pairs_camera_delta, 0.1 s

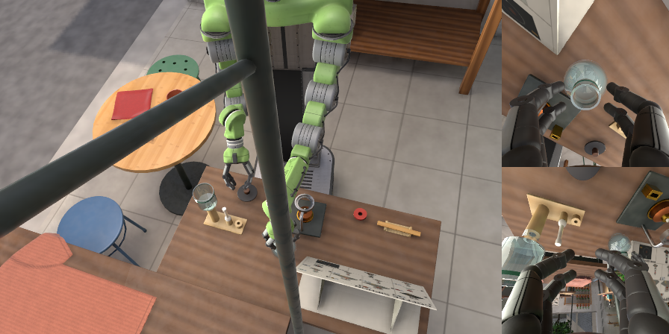R -42 64 1552, 9 94 34, 99 -6 -11, 30, tips 19 -23 147, 18 23 147, -18 22 146, -18 -23 146. L 114 263 1518, 13 54 83, -93 35 -8, 62, tips 18 39 147, 18 -39 147, -18 -39 147, -18 39 147. Base. Camera 2273, -13 -54 -83

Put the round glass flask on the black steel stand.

R: position x=+0 y=+0 z=+0 grip=-1 thumb thumb_x=+0 thumb_y=+0 thumb_z=+0 index index_x=+0 index_y=+0 index_z=+0 middle middle_x=+0 middle_y=+0 middle_z=+0 ring ring_x=+0 ring_y=+0 ring_z=+0 | L: position x=+1 y=+3 z=+4 rotation rx=-0.1 ry=-0.1 rz=+0.0 thumb thumb_x=+0 thumb_y=+0 thumb_z=+0 index index_x=+0 index_y=+0 index_z=+0 middle middle_x=+0 middle_y=+0 middle_z=+0 ring ring_x=+0 ring_y=+0 ring_z=+0 | base forward=+0 left=+0 turn_left=+0.0
